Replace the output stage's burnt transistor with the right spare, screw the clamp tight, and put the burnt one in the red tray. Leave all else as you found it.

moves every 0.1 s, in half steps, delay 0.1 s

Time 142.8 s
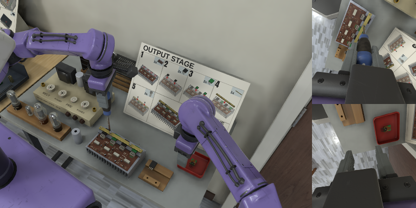C549 R530685357500600500553500585046e556627277 L467665393499600500513500599028e390633419

L500498500500340500500e484438494
L500500500500340500500e487438491
L500498500500340500500e488438489
L500498500501340501500e488436486
L500498500501340501500e489438485
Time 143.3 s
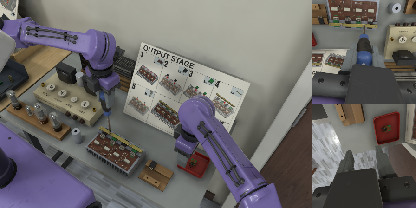C549 R530684357500600500553500585046e556627277 L467665394500600499417500556028e387621418

L500500500501340501500e492438482
L501500501500340500500e492440479
L501500501500340500500e493440478
L501498501500340500500e493440475
L500498500500340500500e496438472
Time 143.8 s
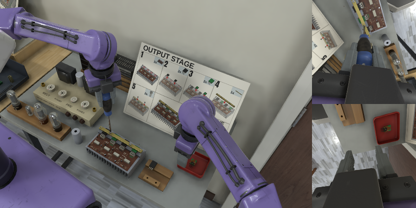C549 R530685357500600500553500585046e556627277 L466665395500600499413500450028e385609415

L500498500500340500500e496438469
L500498500500338500500e499438466
L499498501500338500500e500438462
L499500501501340501500e503438459
L497500500501340501500e504438455
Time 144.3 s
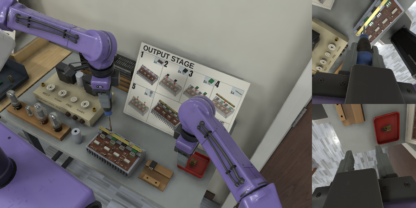C549 R530685357500600500553500585046e556626277 L466665394501600500507500400028e385597408

L499500499500340500500e506438449
L499498499500340500500e509438443
L500498500500340500500e513438439
L499498501500340500500e517440434
L499498501500340500500e521442427
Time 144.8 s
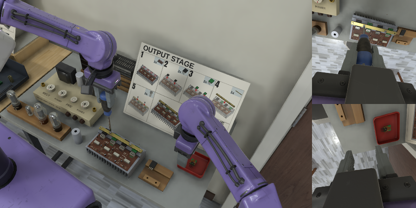C549 R530685357500600500553500585046e556626277 L465665393500600500592500462028e386584398

L499498501501340501500e524444421
L500498500501340501500e528448417
L500498500501340501500e533452414
L500500500501340501500e536458411
L500500500503348500500e536466414
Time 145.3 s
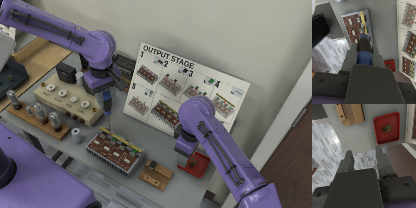C549 R530685357500600500553500585046e556626277 L466665393499600500575501566028e391573383

L500500500501390499500e526478437
L499498501501438499500
hold
hold
hold
